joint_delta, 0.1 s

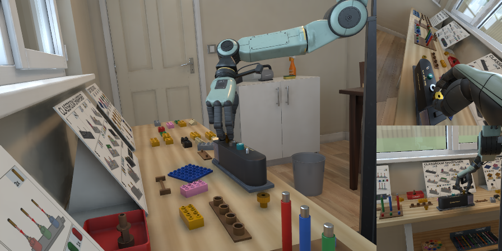R joints 39 5 81 37 -80 -83, 482 -168 110, 0 0 -100, 78 63 0, 16, tips 19 40 148, 31 74 150, 7 77 149, -14 52 67. Torso joints 808. Base. Camera 955 542 325, -42 -88 -21, -89 45 -9

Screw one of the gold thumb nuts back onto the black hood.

R494471534485560595485t506535485i496483494m500486494r500500500 B500500500
